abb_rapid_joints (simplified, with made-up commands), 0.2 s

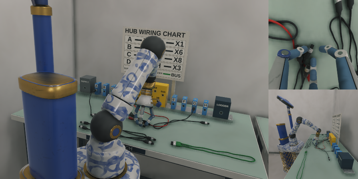R joints 15 36 36 101 -20 68 -109, 446 83 20, -29 -7 -95, -73 66 18, 35, tips 0 -25 146, 22 13 147, -22 13 147. Torso joints 472. Base. Camera -480 -447 545, 80 51 -31, 55 -83 6
MoveAbsJ [14.6,36.5,36.2,100.8,-20.4,68.1,-109.3], v10, fine, tool0;
g_MoveTo 35.4;
Set_thumb [0.0,-25.4,146.2];
Set_index [22.4,13.0,146.6];
Set_middle [-22.1,13.2,146.7];
Set_torso [471.9];
Set_base [0.0,0.0,0.0];

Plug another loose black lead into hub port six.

MoveAbsJ [13.3,37.7,36.1,98.8,-20.5,69.0,-108.7], v60, fine, tool0;
g_MoveTo 35.6;
Set_thumb [0.0,-26.3,146.4];
Set_index [22.0,12.6,146.6];
Set_middle [-21.7,12.8,146.7];
Set_base [0.1,0.0,0.0];
